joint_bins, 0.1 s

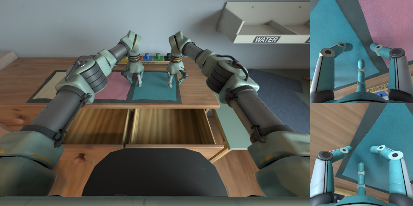R joints 83 6 -79 38 -140 112 87, 663 -113 903, 0 -3 -100, 2 100 -3, 49, tips 0 -32 146, 28 16 146, -28 16 147. L joints 83 4 -78 34 -142 112 81, 669 112 903, 0 4 -100, 3 100 4, 48, tips 0 32 147, 27 -16 146, -27 -16 146. Torso joints 360. Base. Head 0 50. Camera 105 0 1389, 63 0 -77, 0 -100 0

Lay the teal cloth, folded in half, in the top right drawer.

128 128 128 128 128 128 128 89 128 128 128 128 128 128 128 128 128 128 128 128 128 128 128 128 86 128 128 128 128 128 128 128 128 128 128 128 128 128 128 128
